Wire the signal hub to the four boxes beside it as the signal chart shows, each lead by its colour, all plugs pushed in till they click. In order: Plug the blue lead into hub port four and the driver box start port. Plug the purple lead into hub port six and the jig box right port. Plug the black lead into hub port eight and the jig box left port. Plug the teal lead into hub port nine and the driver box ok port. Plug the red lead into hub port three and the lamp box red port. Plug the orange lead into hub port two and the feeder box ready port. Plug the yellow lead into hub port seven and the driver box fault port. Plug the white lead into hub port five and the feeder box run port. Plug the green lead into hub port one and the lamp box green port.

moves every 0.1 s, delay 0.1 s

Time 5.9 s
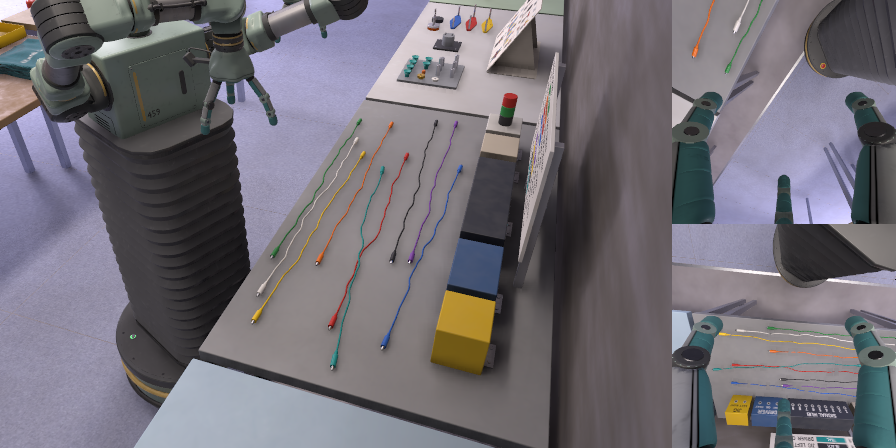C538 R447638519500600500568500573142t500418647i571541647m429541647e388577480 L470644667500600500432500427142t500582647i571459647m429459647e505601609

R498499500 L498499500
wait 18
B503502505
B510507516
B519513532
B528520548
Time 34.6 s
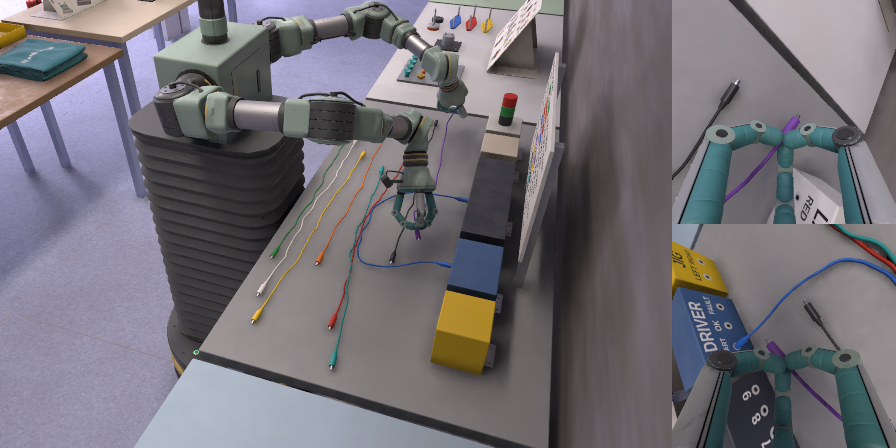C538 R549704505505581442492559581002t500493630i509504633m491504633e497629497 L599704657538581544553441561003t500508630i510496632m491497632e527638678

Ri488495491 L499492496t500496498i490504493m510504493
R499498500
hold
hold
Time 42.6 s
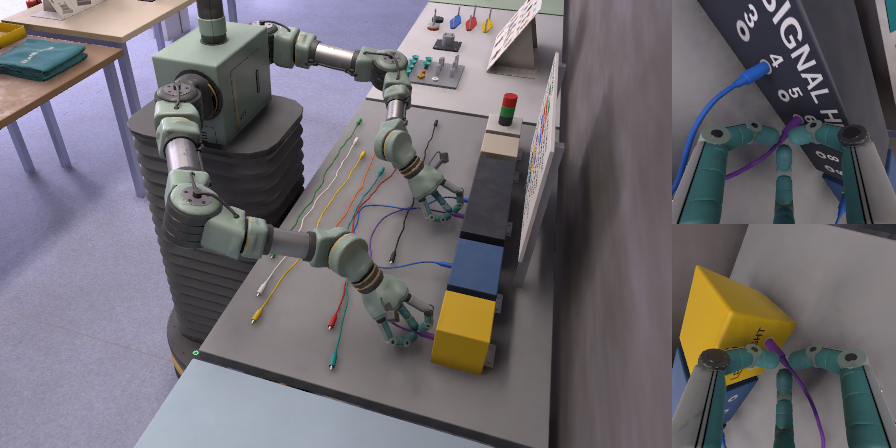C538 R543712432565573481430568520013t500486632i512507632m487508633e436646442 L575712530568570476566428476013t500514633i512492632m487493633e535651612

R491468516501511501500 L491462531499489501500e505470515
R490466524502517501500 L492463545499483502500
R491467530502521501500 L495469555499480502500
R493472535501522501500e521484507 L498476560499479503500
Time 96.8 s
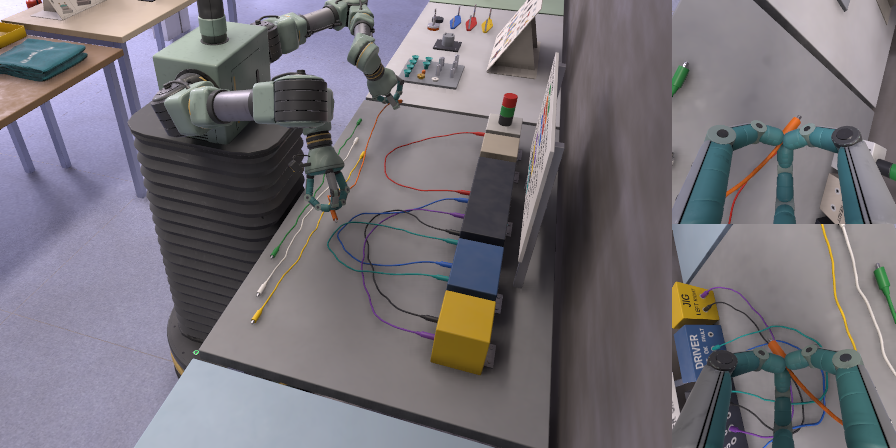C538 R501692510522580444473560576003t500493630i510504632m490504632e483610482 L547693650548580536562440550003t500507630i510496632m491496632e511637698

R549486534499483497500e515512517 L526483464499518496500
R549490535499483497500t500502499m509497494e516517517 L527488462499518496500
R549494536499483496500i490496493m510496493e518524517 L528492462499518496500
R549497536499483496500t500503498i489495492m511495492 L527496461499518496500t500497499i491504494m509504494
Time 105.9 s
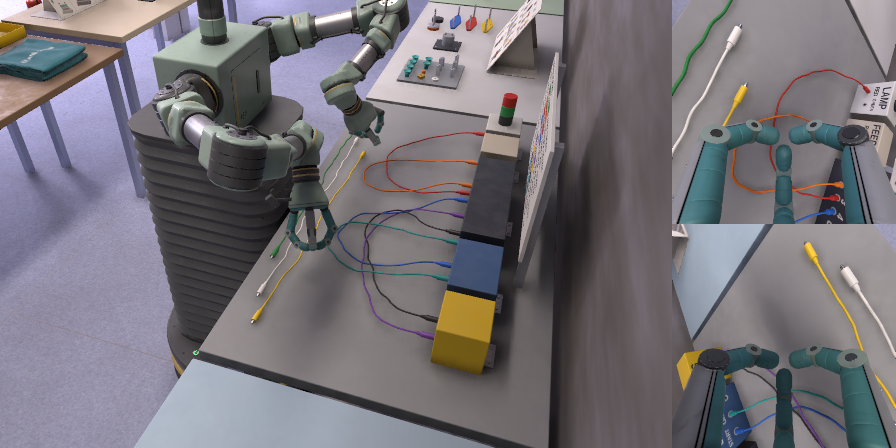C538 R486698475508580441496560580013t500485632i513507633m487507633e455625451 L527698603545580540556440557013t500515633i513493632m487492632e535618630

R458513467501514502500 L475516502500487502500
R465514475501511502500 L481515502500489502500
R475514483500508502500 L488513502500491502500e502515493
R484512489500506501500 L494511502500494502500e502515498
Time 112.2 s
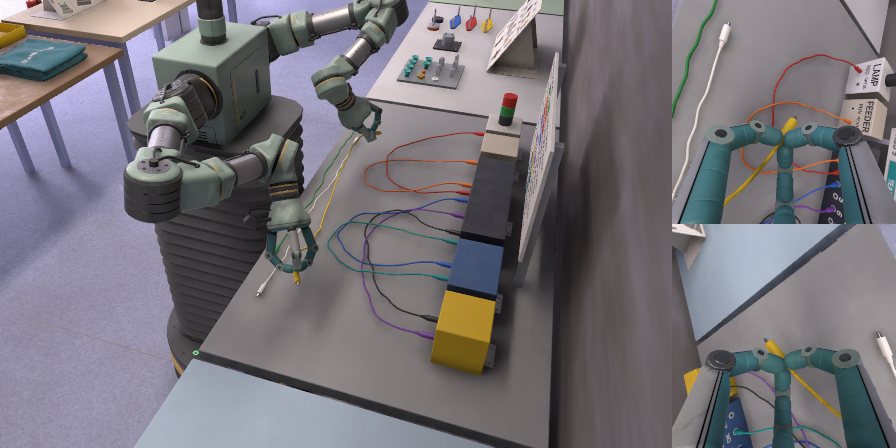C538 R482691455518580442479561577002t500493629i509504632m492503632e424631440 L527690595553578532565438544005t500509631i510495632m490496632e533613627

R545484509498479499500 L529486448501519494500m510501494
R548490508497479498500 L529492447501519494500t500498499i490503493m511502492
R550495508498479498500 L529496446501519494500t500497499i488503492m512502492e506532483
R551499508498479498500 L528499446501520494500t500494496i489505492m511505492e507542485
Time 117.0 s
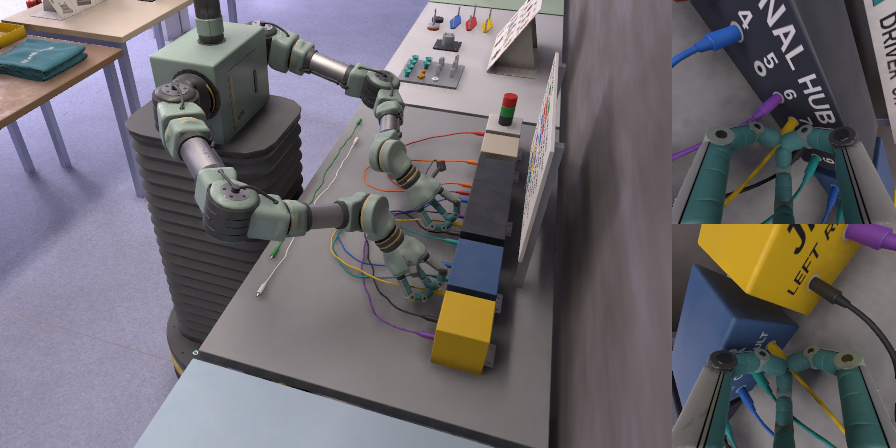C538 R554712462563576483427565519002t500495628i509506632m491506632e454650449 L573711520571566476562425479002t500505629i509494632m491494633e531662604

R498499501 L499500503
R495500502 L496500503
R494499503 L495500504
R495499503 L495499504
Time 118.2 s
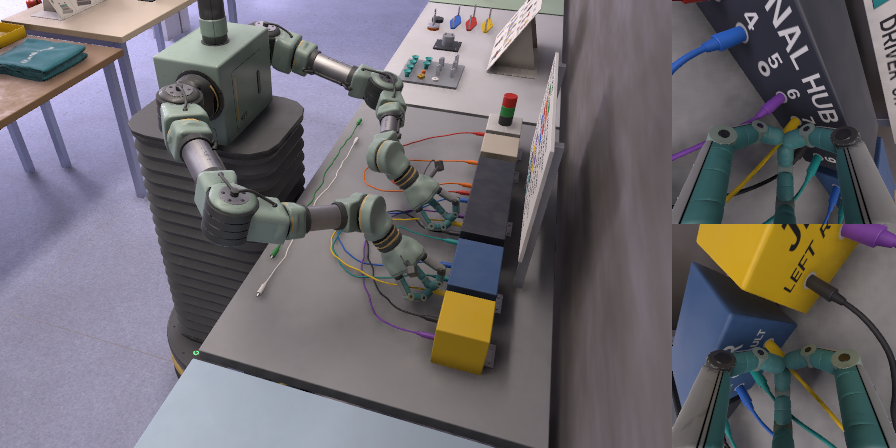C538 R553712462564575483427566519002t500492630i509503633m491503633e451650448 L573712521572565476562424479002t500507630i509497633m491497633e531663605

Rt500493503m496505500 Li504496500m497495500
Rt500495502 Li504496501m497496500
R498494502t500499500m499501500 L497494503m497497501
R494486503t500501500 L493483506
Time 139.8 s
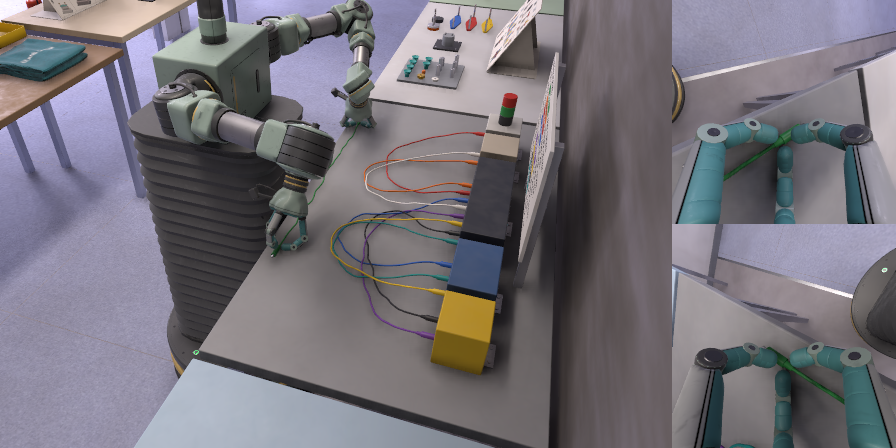C538 R465720505472582449540558571017t500483632i515507632m485507632e485634476 L519720667504581558506442581018t500517633i515493632m485493632e514642695

Rt500505500m505499500 Lt500495500m505501500
Rt500504500i495499500m505498500 Lt500495500i495502500m505502500
Rt500499500i495499500m505498500 Lt500501500i495502500m501499500
Ri495498500m500501500 Lt500501500i495502500
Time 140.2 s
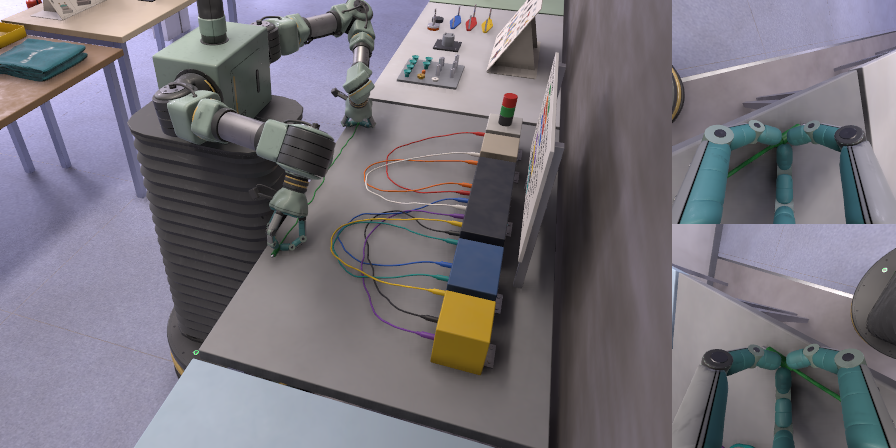C538 R465720505472581449540558571008t500488632i511505633m489506633e485634476 L519720667504581558505441581009t500512633i510495633m488494634e513642695

Rt500501499i498500498m503499497 Lt500498499i498501498m504502498
Rt500505498i496499497m506498496 Lt500495497i496501496m507503496
R498500499i495498496m507498496 L498499500
R498496500i495498496 L497495500t500496498i495502496
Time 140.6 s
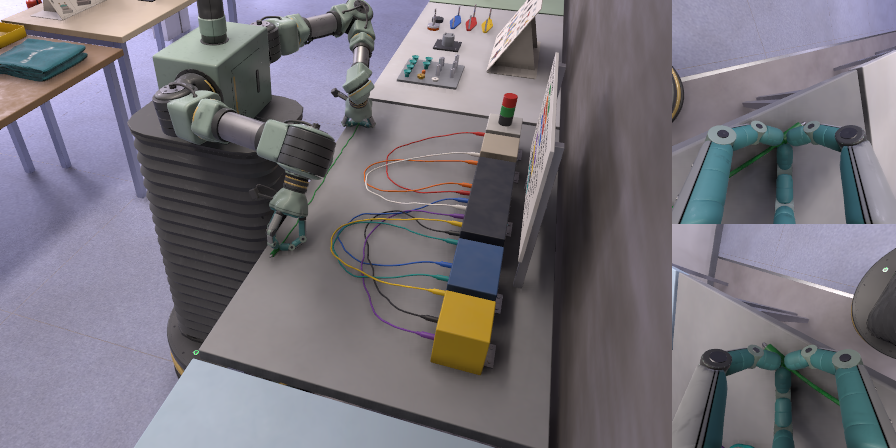C538 R465720505472581449540558571007t500488631i509504633m490505632e486634476 L519720667505581558505441581007t500511631i509495633m489494633e514642695

R499490502500499500500i494498495e500494501 L498489498i494503495m508503495
R502479504500495500500i493497494m507497495e502482506 L502478494500504500500i493503494m508504494
R507469505500490500500i492497493m508496494e502473508 L507469488500510500500t500497499i492504495m508504495
R516463505500484500500e502466512 L517463481500516500500
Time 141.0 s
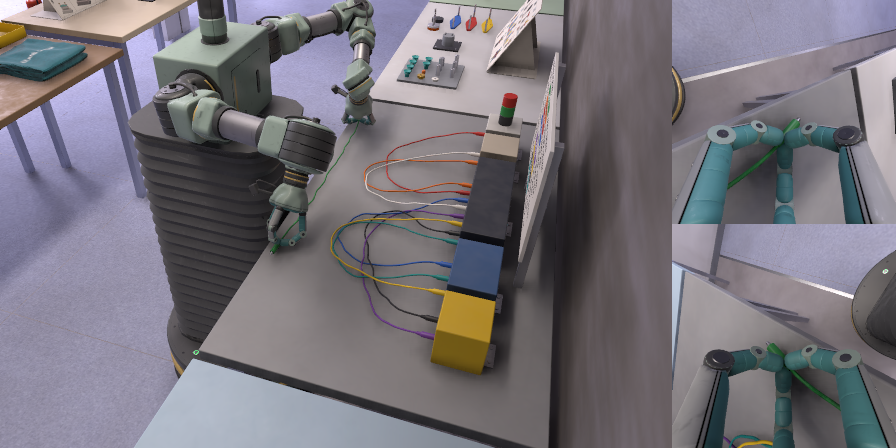C538 R466716505474581448537558572005t500490631i509504632m490505632e486632477 L519716666506581558508441581005t500509631i509496632m490495632e514640695

R524462505500481500500i492497494m508497495e500465512 L525462477501520500500i492503494
R526467504499480500500t500503498i492497495m509497495e500470510 L527466477501520500500
R522475502499483500500 L523474481501517500500
R513485501500489500500 L513484488500511500500m508503494
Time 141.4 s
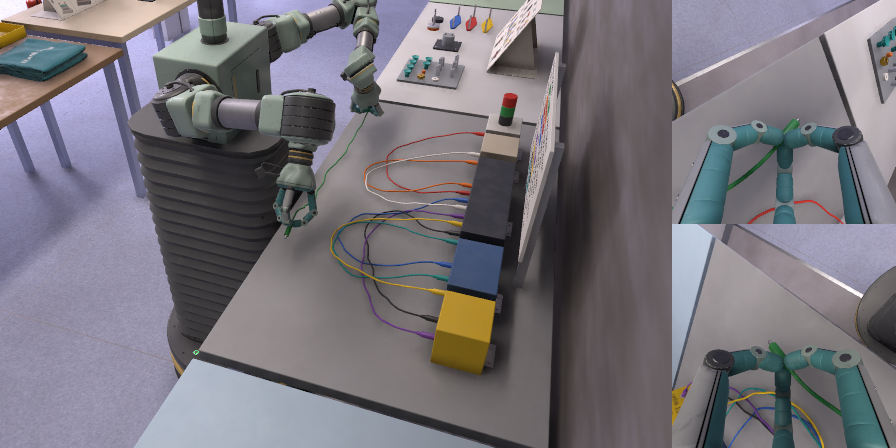C538 R474704507486581443520558579004t500491630i509504632m491504632e486620481 L528704658519581556526441577004t500509631i509496633m490495633e517633691

Rt500502500i492497495m508497495
hold
R499499500 L499498500
Rm509497494
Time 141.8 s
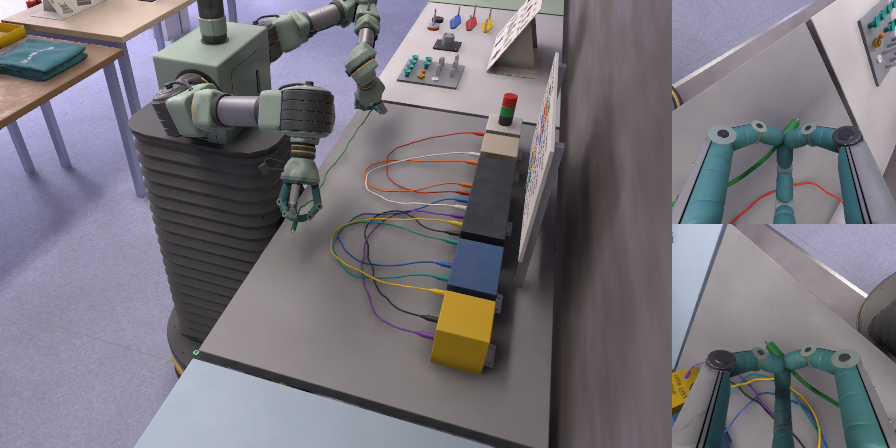C538 R477701507490581443514558580002t500492630i509503632m491503633e486617482 L531701656523581554532441575004t500509631i509496633m490495633e517631690

R500498500499499500500t500502499i491497494 L500497499
R503489501499496500500 L502491498501504499500
R509478504499492499500 L506483496501508498500
R521470513499488499500 L516475493501513497500e497496503
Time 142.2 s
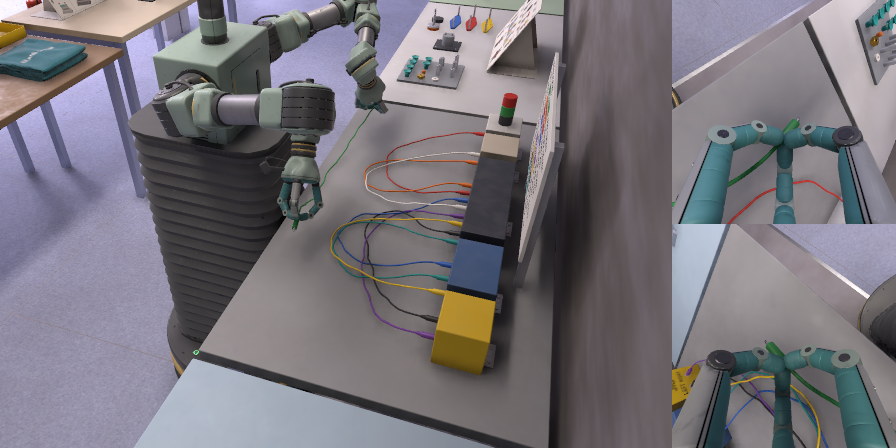C538 R478699508491581442512559580002t500492630i509503632m491503633e486616483 L532700656524581554533441574004t500509631i509496633m490495633e517631690

R532469522499484499500 L525470490501517497500
R541474529498482499500 L528471488502519497500
R546479531498481499500e511494526 L527476488502519497500
R549485531498481499500 L526482488502519496500
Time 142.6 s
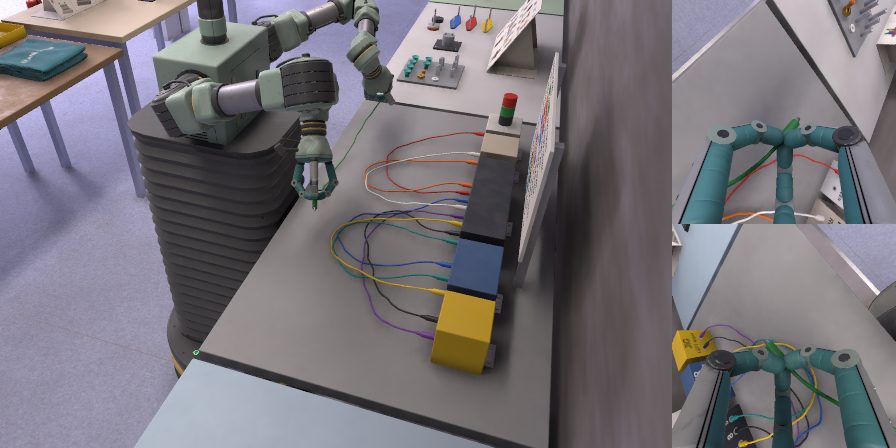C538 R490689516504580440497560580002t500492630i509503632m491503633e487607490 L541690652537579549545439565004t500509631i509496633m490495633e516629692

R550489531498481498500t500503499 L526486488501519496500
R550493531498481498500i490496493m510496493 L529489486501520496500
R549495532498481498500t500504498i489495492m511495492e516520520 L532492485501520496500
R549497533499481498500i488495491m512495491 L535496485502520496500i491503493
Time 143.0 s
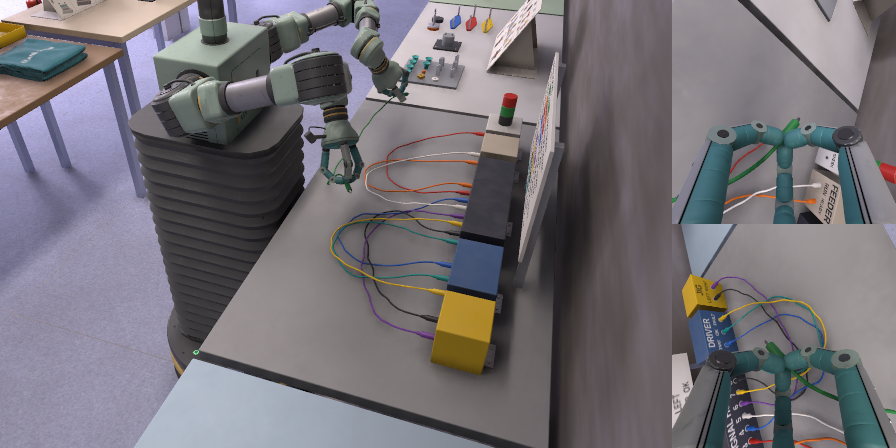C538 R509686527519578440480563575002t500493630i509504633m491504633e491607499 L552686647551576539557436551004t500509631i509496633m490495633e515632693

R549499532499481498500t500505498 L537498484502519496500t500496498i490504492m510504493
R550501532498480498500 L536500484502520496500t500496498i489505492m511505492
R550502532498480498500 L536502483501520496500t500496498
R549503532498481498500e513543513 L535504484501520496500t500496498m512505492
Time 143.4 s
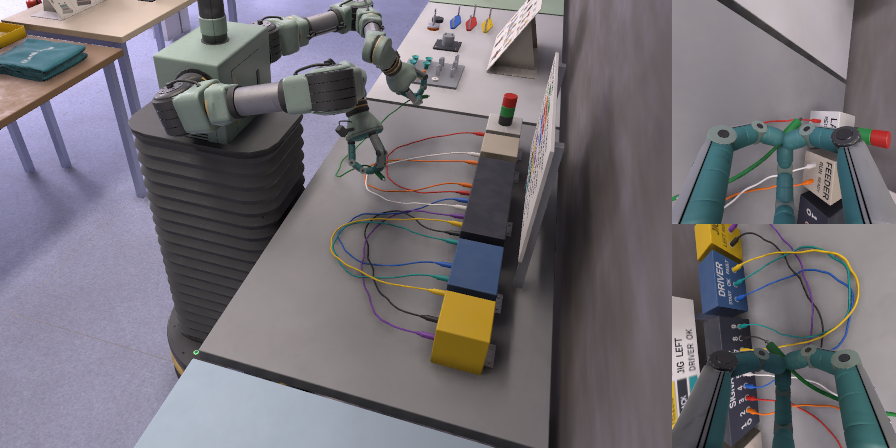C538 R528686539533576445463564567002t500494630i509504633m491504633e497616505 L566686642562573527564432535002t500507630i509496633m490496632e515639694

R549505532499481498500 L535506484501520496500
R549508531499481498500 L535509484501520496500t500496498i488505491
R549509532499480497500 L534511484501520496500m512505491
R548511531498480497500 L533514484501520496500
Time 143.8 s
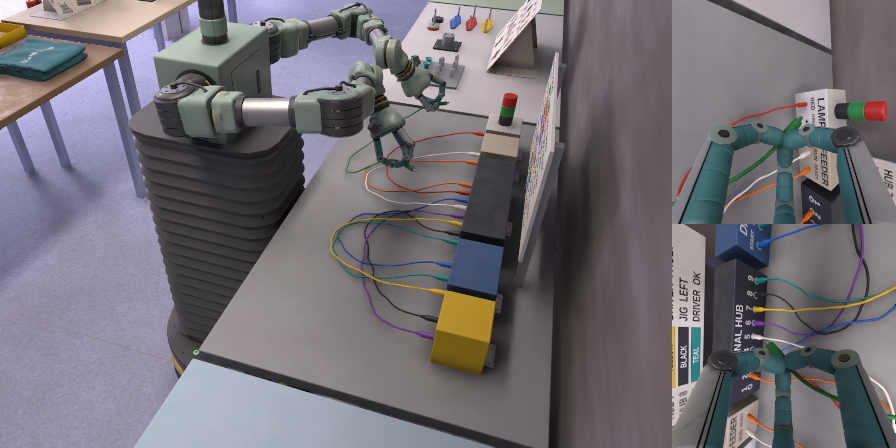C538 R547688551546575453450566556001t500494630i509504633m491504633e501631511 L579689636570570513568429518002t500507630i509496633m491496633e514645694

R548514531498480497500 L532516485501520496500
R547517530498481498500 L530519486501520496500
R546520530498481498500 L528522486501520496500
R544525529498480497500 L524527487501520496500
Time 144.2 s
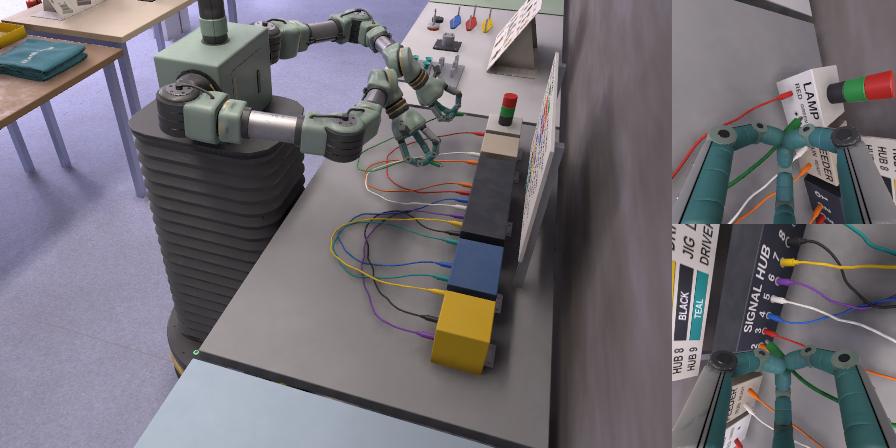C538 R565694563557573463439568541001t500494630i509504633m491504633e502650519 L591695631574567497567426500002t500507630i509496633m491496633e514649694

R541529528499480497500 L520530489501520497500
R533532522499483497500 L514530492500517497500
R523531516500487498500 L508527494500513498500
R513527509500492498500 L503521496
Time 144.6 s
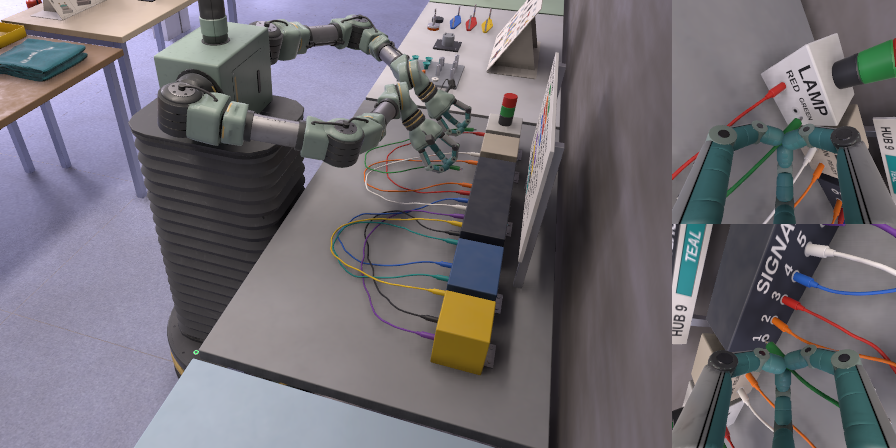C538 R579704572565572474433570526001t500494630i509504633m491504633e502659528 L599706627574565481563424485002t500507630i509496633m491496633e514654694

R505520505 L500514498
R501511501 L499507499
R499504500t500502499i490496494m510496494
L498500499
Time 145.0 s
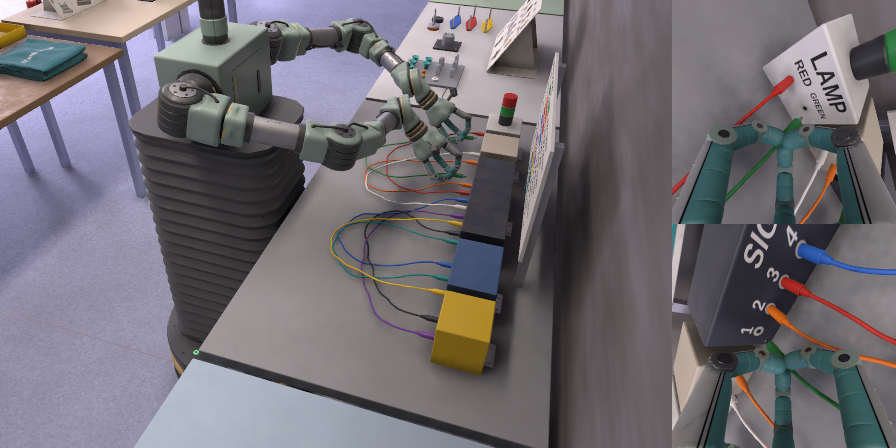C538 R582711574567571478433570522001t500494630i509504633m491504633e501663531 L600711626573564478562423482002t500507630i509496633m491496633e514656693

hold
Rm510496493
R498499499i490496493
hold
hold
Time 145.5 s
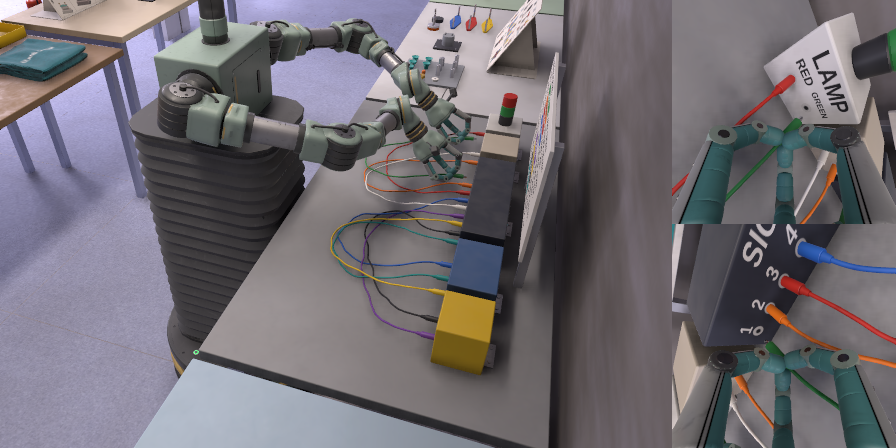C538 R582712574567571478433570522001t500493630i509503633m491503634e501664531 L599711626573564478562424482002t500507630i509496633m491496633e514656693

hold
hold
R497497499
hold
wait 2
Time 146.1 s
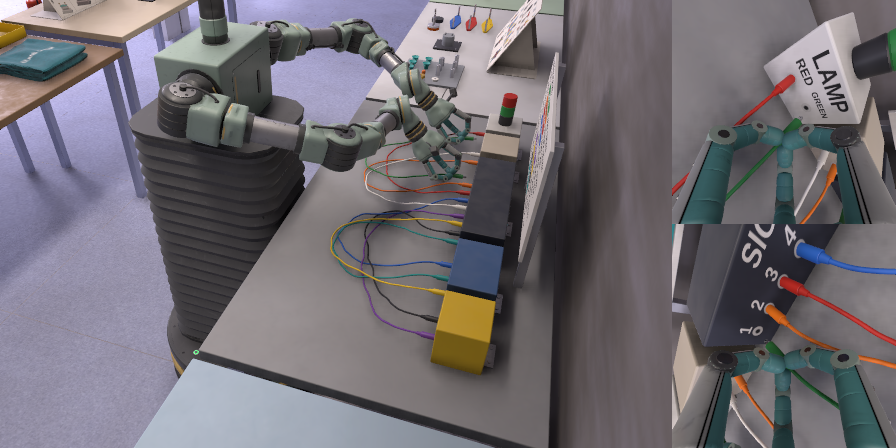C538 R582712574567571478433570522001t500493630i509504633m491504634e501664530 L599711626573564478562424482002t500507630i509496633m491496633e514656693

R502498498 L503499498501501503500
R505498498500501500500 L507499497502501505500
R507498497 L510499496503502507500
R506498497 L509499496502501506500
R507498496 L509498497502501504500
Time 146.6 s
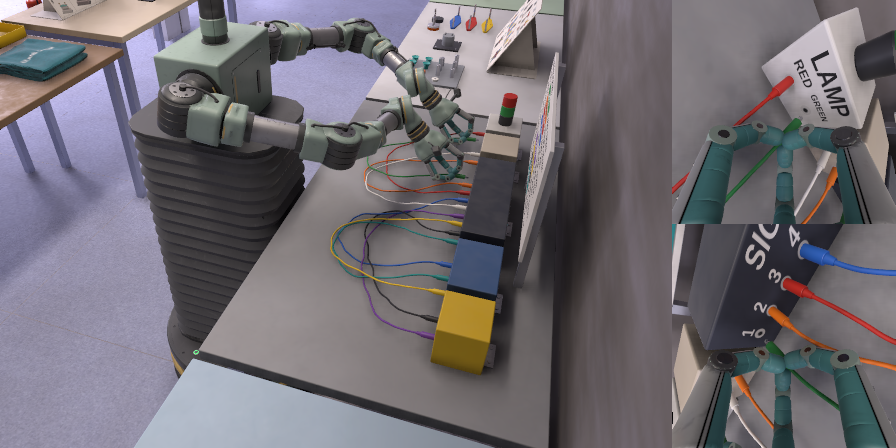C538 R584712574567571477433570523001t500493630i509504633m491504634e501663531 L602712626570568478565427480002t500507629i509496633m491496633e516655691

R508498497 L509498496
R509498496 L510497495
R509498495 L510498495
R509498494 L511497494
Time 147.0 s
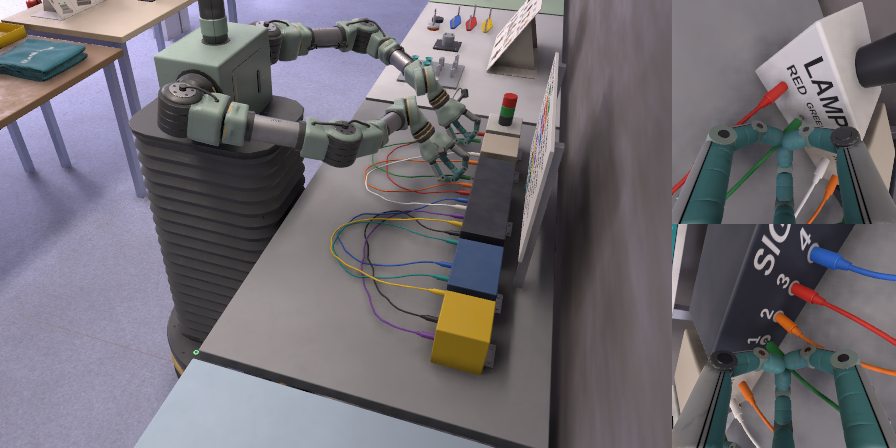C538 R587711573567571477433570523001t500493630i509504633m491504634e501662533 L605712625567571479568430478002t500506629i509496633m491496633e519654688

R510498492t500503498m511495492 L512497494
R512499492t500504498i488494491m512494491 L513497494
R512499491500501500500t500504498 L513498493
Ri487493490m513493490 L511498494
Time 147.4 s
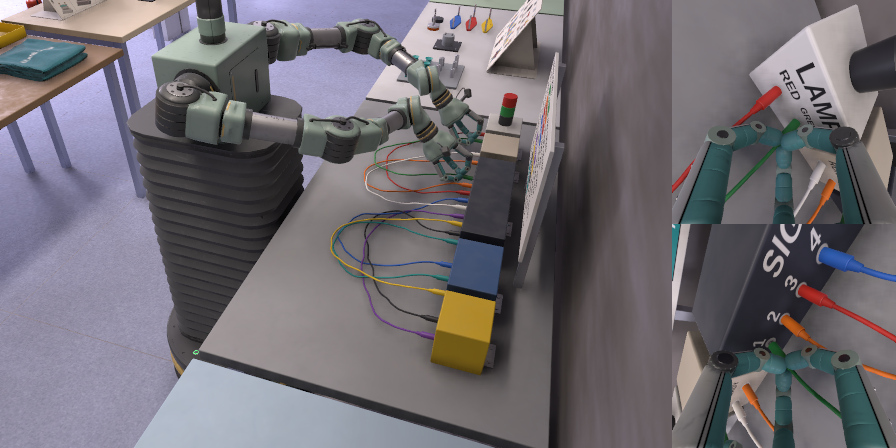C538 R589711573566571478432570523002t500494630i509505633m491505633e501662535 L607712624567572479568430478002t500505629i509495633m491494633e521654685

Rt500504497 L509498495t500498499m512508492
R501500496 L504499498
R496501498 L498499500
R493501499 L496499501
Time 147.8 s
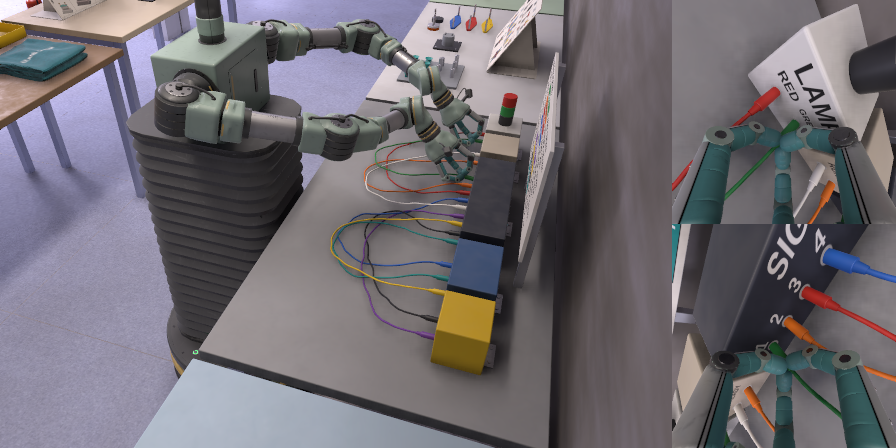C538 R590711572566572478432570523002t500495630i509506633m491505633e501661536 L608712624566572479568430478002t500504628i509493632m491493632e521655684

R492500500 L494499501
R493498500
Rt500503499i488494492m512494492
Rt500504498i487494491m513494491
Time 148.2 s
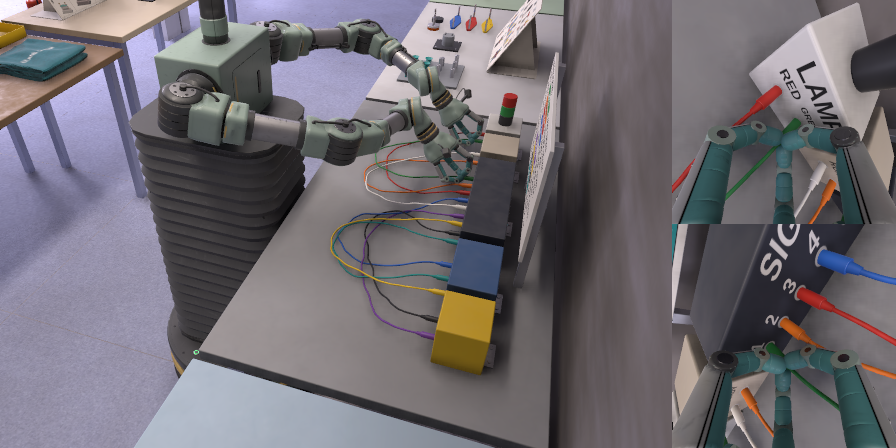C538 R589712572566571477433570524001t500494630i509504633m491504634e501662534 L607712624567571479568430478002t500506629i509496633m491495633e520654686

Rt500505497i487494490m514494490
Rt500506496m514494489
Ri486494489
hold
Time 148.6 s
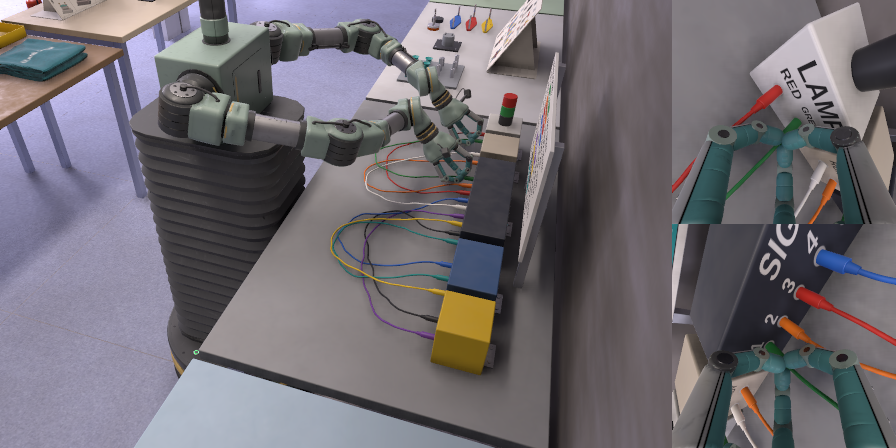C538 R589712572566571477433570524001t500493631i509503634m491503634e501662534 L607712624567571479568430478002t500507630i509496633m491496633e520654687

hold
Rt500503498i490497492m510496492 Lt500498499i491504493m508504493
Rt500497500i498501496m503501496 Lt500503501i498500497m502500497
Rt500493502i503504498m497504498 Lt500507503i503497499m497497499
Rt500493502i504505499 Lt500507503i503496500m497496500
Rm496504500 Lt500506502i503496500m496496500
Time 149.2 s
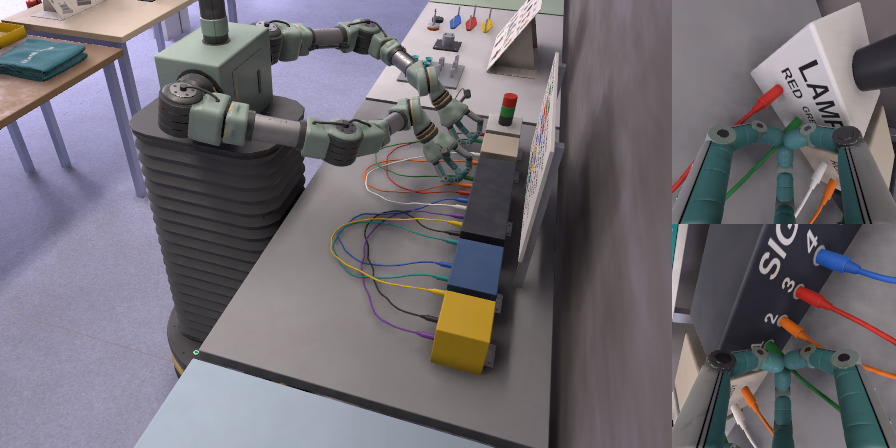C538 R589712572566571477433570524004t500490631i509504632m491504632e501662534 L606712624567571479568430478004t500509631i510496632m490496632e519654687

R498499499m498502500 Lt500503501m498498500
Ri501500500m499500500 Lt500501500i501500500m499500500
R498497499 L498497499t500499500
R494489500 L495488500
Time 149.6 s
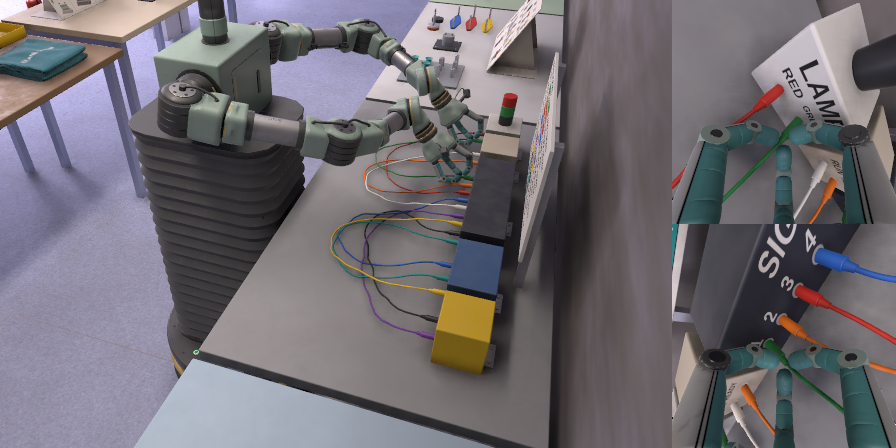C538 R588711572566571477433570524013t500486633i512507632m488508632e501662534 L606712624567571479568430478014t500515633i512493632m487492632e519654687

R490478502 L491477502m501500500
R484466504e503484492 L485465504
R479457506e504478491 L479457506
R474453507 L474453508
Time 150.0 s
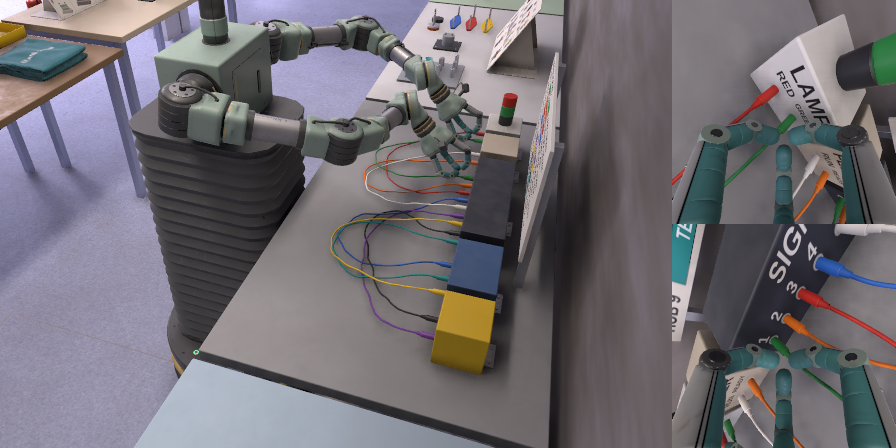C538 R586706573566571477433570524013t500486633i513507632m487507632e502660532 L604706625567571479568430478013t500514633i513493632m488493632e518652689

R470454508 L470454508
R467456509 L468456509
R466458510 L467459509
R469464509 L469465509
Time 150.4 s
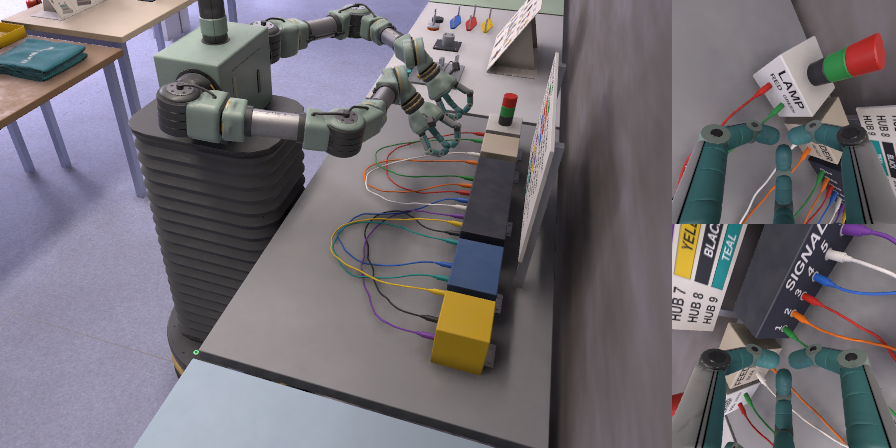C538 R576690576567571477433570523013t500486633i513507632m487507632e503652528 L594690628567571479568430478012t500514633i513493632m488493632e512645697

R474472507 L474472507
R483483504 L483483504
hold
hold
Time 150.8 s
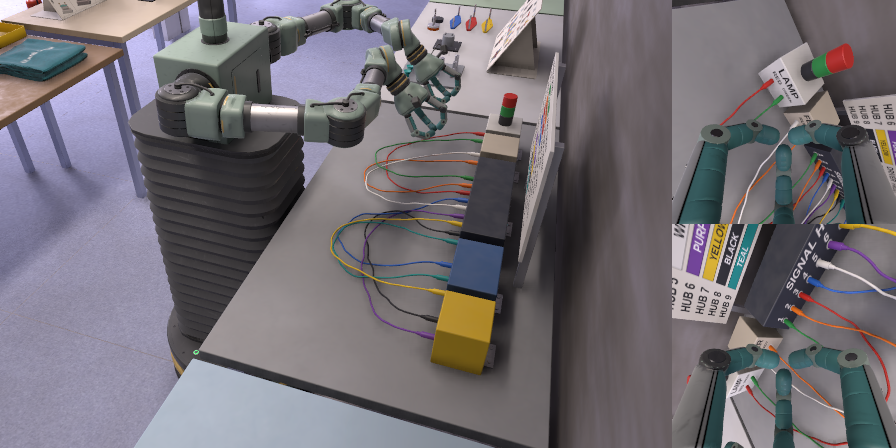C538 R567679579567571477433570523013t500486633i513507632m487507632e503645527 L585680631567571479568430478012t500514633i513493632m488493632e507641702

hold
hold
Rt500496500i504502500m497502500 Lt500505500i503498500m496498500
Rt500487501i511507500m489507500 Lt500513501i511493500m489494500
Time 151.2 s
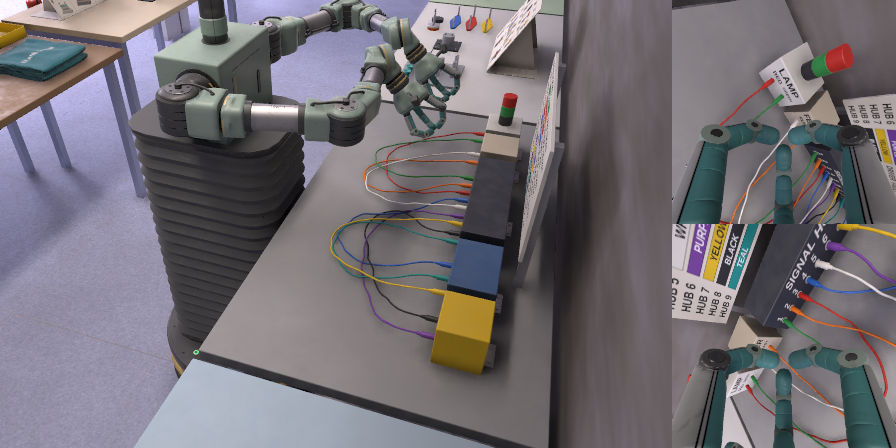C538 R567679579566571477433570524013t500486633i513507632m487507632e503645527 L585680631567571479568430478012t500514633i513493632m488493632e507641702

Rt500487501i511507500m489507500 Lt500513501i511493500m488494500
hold
Rt500497499 Lt500503499
hold
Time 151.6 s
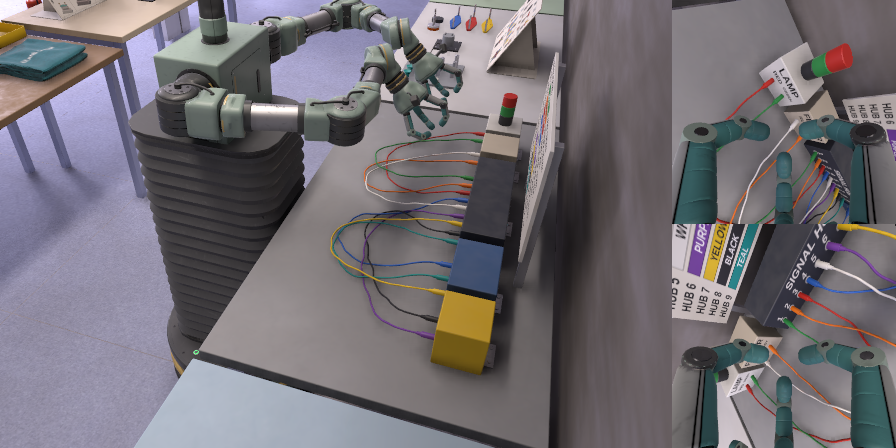C538 R567679579566571477433570523038t500473634i523513632m477513632e503645527 L585679631567571479568430478037t500527634i523487632m477487632e507641702

hold
hold
hold
hold
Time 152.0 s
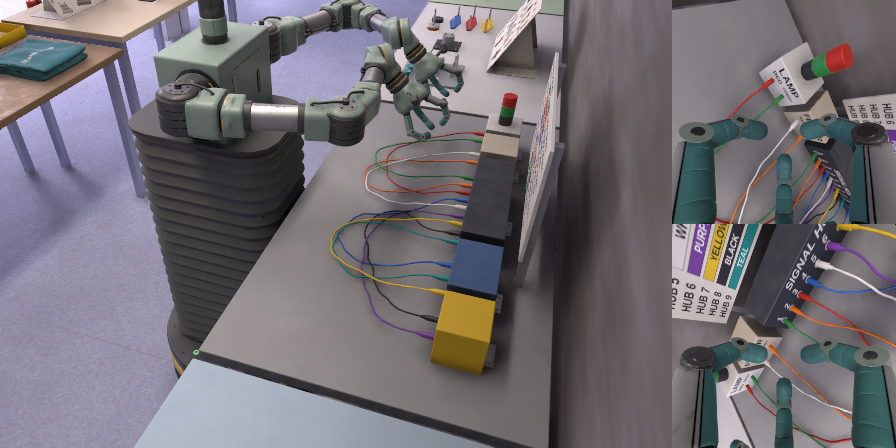C538 R567679579566571477433570524040t500472633i524514632m476514632e503645527 L585680631567571479568430478040t500528633i524486632m475486632e507641702

hold
hold
hold
hold
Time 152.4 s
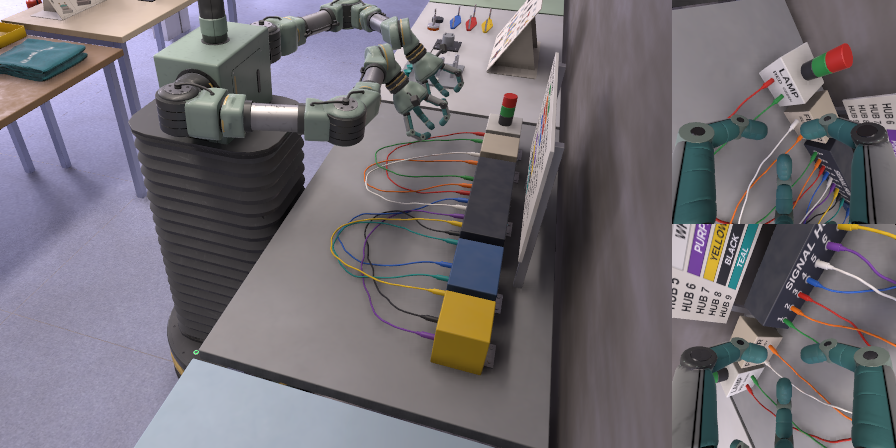C538 R567679579566571477433570524040t500472633i524514632m476514632e503645527 L585680631567571479568430478040t500528633i524486632m475486632e507641702

done
